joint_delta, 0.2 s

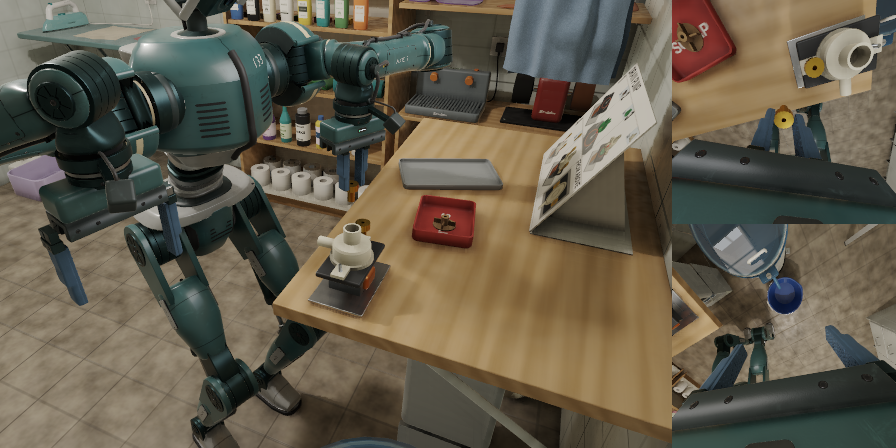R joints 114 75 -90 107 -77 110 -145, 381 -381 214, 0 0 -100, 0 -100 0, 110. L joints 100 27 -85 112 103 -95 74, 366 53 149, -1 0 -100, -22 -98 0, 26. Torso joints 360. Base. Camera 857 -560 560, -55 64 -54, 76 65 0

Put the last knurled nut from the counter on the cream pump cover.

R501500501499501501500500 L533417490387519497709489 T499 B500500500
